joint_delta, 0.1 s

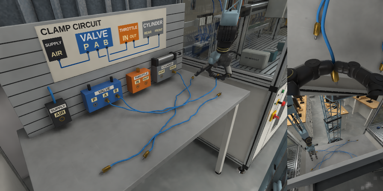R joints 69 80 1 96 5 -8 -71, 300 -579 90, 8 -18 -98, 100 -3 9, 0, tips 0 -15 158, 30 114 166, 0 7 161, -30 111 168. Torso joints 937. Base. Camera 60 429 555, 54 -67 -51, -80 -59 -6

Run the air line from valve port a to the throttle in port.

R467477502547426483508501t500508496i500492505m500486492r500498501 T498 B500500500
